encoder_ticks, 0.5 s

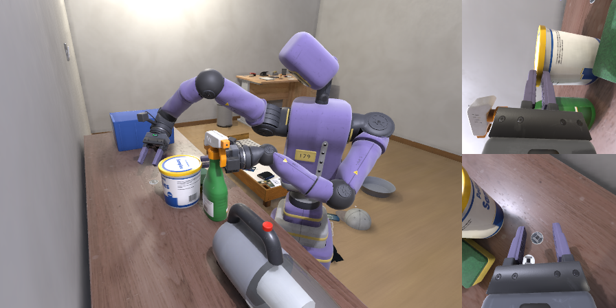R joints 146 33 102 99 -83 -84 46, 292 -489 72, 79 3 -61, 3 -100 -1, 40. L joints 62 -16 -77 99 -8 -48 141, 314 -293 110, 48 -87 -5, -2 4 -100, 8. Torso joints 198. Camera 903 -52 413, -88 -25 -40, -28 96 3
3704,2419,3209,3179,1102,1089,2572,40,2750,1868,1172,3170,1960,1505,3657,8,198

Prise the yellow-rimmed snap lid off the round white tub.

3696,2270,3213,3419,1298,1300,2678,40,2793,1872,1197,3203,2031,1482,3632,0,200
